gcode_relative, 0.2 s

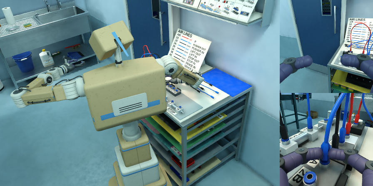R 448 -384 72, 70 70 -14, 71 -71 1, 6, tips 0 -13 130, 0 10 131. L 477 198 372, 64 -76 -9, -76 -65 0, 40, tips 0 29 130, 0 -28 131. Base. Camera -1152 180 1157, 79 -18 -58, -30 -95 -10

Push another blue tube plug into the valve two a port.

T1 G91 G1 X-0.5 Y-0.3 Z-4.0 A0.0 B0.0 C0.0 S0.0
T2 G91 G1 X0.0 Y0.0 Z0.0 A0.0 B0.0 C0.0 S40.5
